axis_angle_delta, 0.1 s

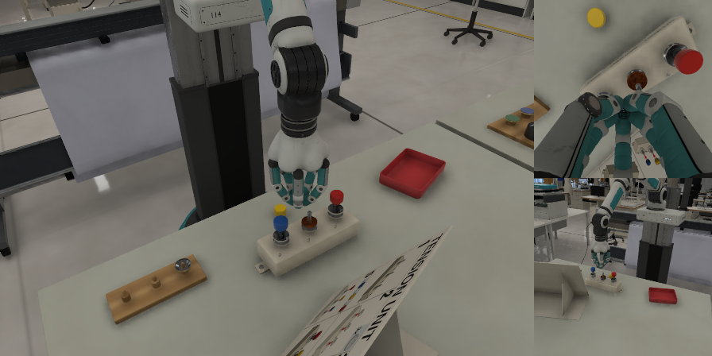R 677 -91 139, 0 0 -100, 99 10 0, 8, tips 0 -12 147, 12 -4 147, 7 10 147, -7 9 148, -10 -3 147. Camera 1174 -368 628, -73 31 -61, 43 90 -5

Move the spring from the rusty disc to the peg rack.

position: -1.0 -4.7 1.1; rotation: 0.40 0.92 -0.02 0.1; gripper: 0.0; thumb: 0.0 1.0 -0.5; index: -1.2 0.4 -0.7; middle: -0.8 -1.1 -0.8; ring: 0.9 -1.2 -0.8; little: 1.3 0.5 -0.8
